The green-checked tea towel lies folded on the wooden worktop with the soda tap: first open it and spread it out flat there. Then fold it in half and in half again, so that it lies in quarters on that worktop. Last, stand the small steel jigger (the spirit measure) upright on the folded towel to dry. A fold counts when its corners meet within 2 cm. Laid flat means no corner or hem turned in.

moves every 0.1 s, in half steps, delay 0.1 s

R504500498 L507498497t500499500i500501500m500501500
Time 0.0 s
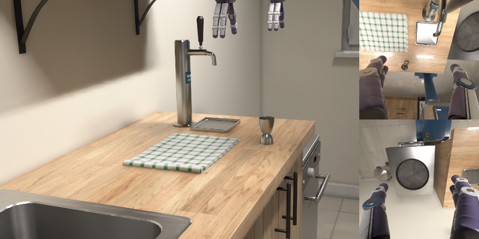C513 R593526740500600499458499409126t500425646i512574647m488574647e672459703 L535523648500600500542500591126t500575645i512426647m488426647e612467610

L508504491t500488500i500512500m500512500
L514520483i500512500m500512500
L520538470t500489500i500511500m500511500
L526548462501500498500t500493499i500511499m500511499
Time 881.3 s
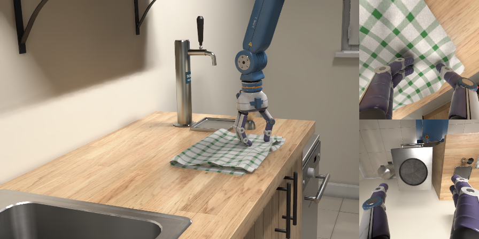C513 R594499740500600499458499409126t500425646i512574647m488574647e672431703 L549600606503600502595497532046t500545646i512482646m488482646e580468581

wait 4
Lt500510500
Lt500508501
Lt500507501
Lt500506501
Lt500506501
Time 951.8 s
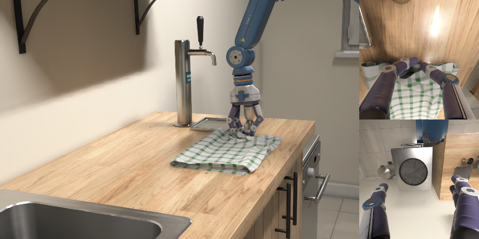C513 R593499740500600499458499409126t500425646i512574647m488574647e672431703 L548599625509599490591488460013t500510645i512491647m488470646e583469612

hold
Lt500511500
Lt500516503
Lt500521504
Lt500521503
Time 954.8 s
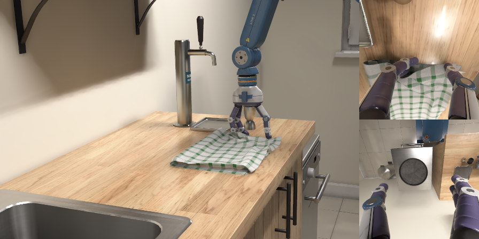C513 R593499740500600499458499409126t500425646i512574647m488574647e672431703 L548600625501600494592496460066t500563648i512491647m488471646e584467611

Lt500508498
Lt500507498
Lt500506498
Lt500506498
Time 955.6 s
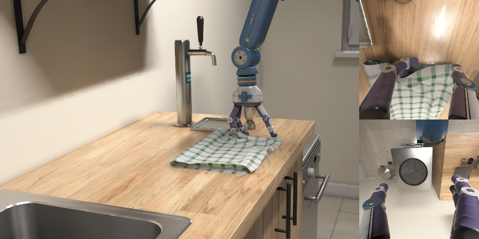C513 R593499740500600499458499409126t500425646i512574647m488574647e672431703 L548599625502600493591495460082t500579644i512491647m488471646e584468612

L504490505495500489500
L508488510496500492500
L511488512496500495500
L515490510497498498500
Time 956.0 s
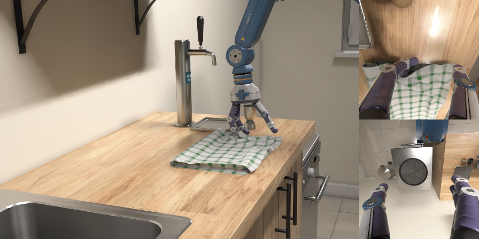C513 R593499740500600499458499409126t500425646i512574647m488574647e672431703 L549598627510599490591487460083t500581643i512491647m488470646e584468613

L520490506497498501500
L526486498493496503500
L529484489489496505500
L533484484487494505500
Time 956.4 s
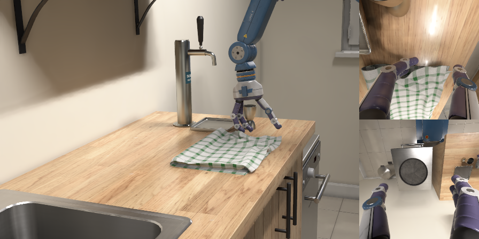C513 R593499740500600499458499409126t500425646i512574647m488574647e672431703 L552596628510599486591485462083t500581643i512491647m488470646e587466617

L535484480487494505500
L531484482489494505500
L524488485491496503500
L514492490
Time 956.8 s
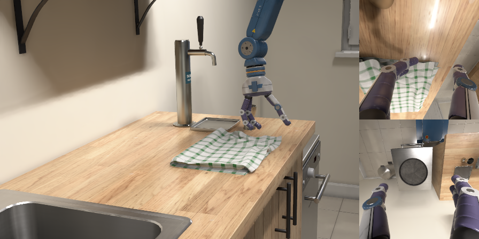C513 R593499740500600499458499409126t500425646i512574647m488574647e672431703 L558593624507597478593486467083t500581643i512491647m488470646e592462621

L508496496497498501500
hold
L503500499
hold
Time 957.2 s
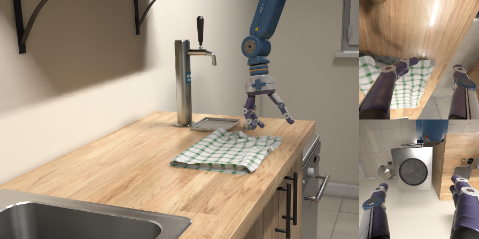C513 R593499740500600499458499409126t500425646i512574647m488574647e672431703 L560592623506597476594486469083t500581643i512491647m488470646e594461623

hold
hold
L504500501
hold
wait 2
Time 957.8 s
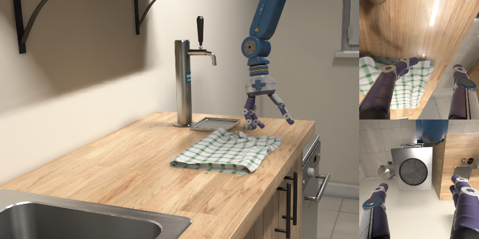C513 R593499740500600499458499409126t500425646i512574647m488574647e672431703 L560592624507597476594486469083t500581643i512491647m488470646e594462623

L512500493496500502500t500485502i500474499m500494500
L522502488492498504500t500482502
L533504486487494505500i500478499
L538506487484492506500t500483500i500490500
L541508486484494506500t500479500
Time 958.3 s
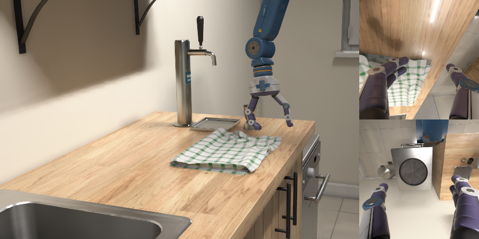C513 R593499740500600499458499409126t500425646i512574647m488574647e672431703 L563593622505595470595486472080t500564646i512468646m488465646e596462627

L540508484486494507500t500480500
L536506486487494505500t500484500
L528504490489494505500t500500499m500501501
L519502493t500496499i500505499m500505499
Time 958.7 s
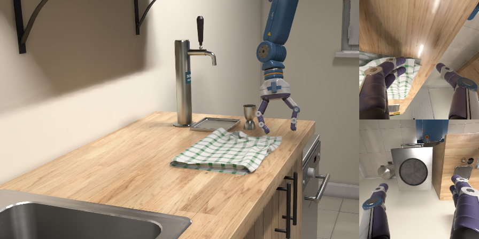C513 R593499740500600499458499409126t500425646i512574647m488574647e672431703 L570594618502592460597488478061t500543646i512465647m488465646e602464635

Lt500496500i500499500m500500501
Lt500493500i500503500m500503500
Lt500496500i500498500m500497500
Li500498500m500498500
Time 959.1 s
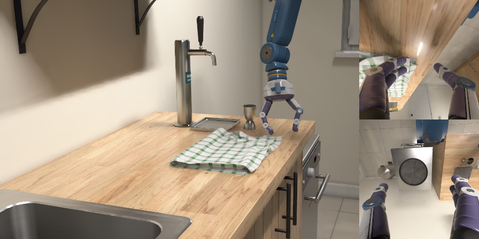C513 R593499740500600499458499409126t500425646i512574647m488574647e672431703 L572595617501591458597489480055t500538645i512466647m488466647e603465638

hold
L505498503
L507498504
hold
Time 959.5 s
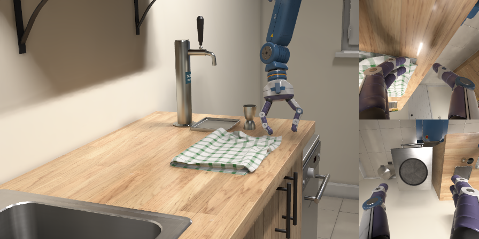C513 R593499740500600499458499409126t500425646i512574647m488574647e672431703 L572595617502591458597489480055t500537645i512465647m488465647e603465638

hold
hold
L505496503505510496500
L507496504513522492500
